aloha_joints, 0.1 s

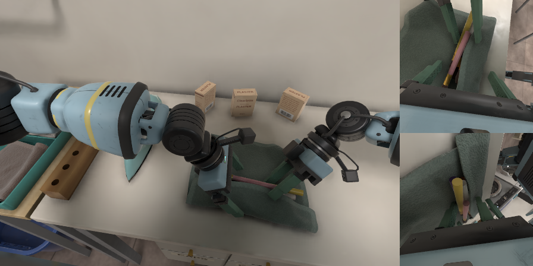R joints 122 43 -113 98 -42 63 -46, 430 -126 853, -43 57 -70, -85 0 53, 44. L joints 114 26 -99 113 86 -48 -4, 415 -44 857, -4 -56 -83, -100 0 4, 108. Torso joints 379. Base. Head 9 49. Camera 202 12 1279, 65 10 -75, 15 -99 0
[1.986, 0.462, -1.720, 1.968, 1.507, -0.838, -0.076, 0.98, 2.123, 0.757, -1.969, 1.717, -0.725, 1.101, -0.809, 0.40, 0.379, 0.000, 0.000, 0.000, 0.151, 0.849]

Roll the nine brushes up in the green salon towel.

[1.958, 0.437, -1.732, 1.942, 1.473, -0.823, -0.070, 0.98, 2.122, 0.757, -1.970, 1.717, -0.725, 1.101, -0.809, 0.40, 0.379, 0.000, 0.000, 0.000, 0.154, 0.849]
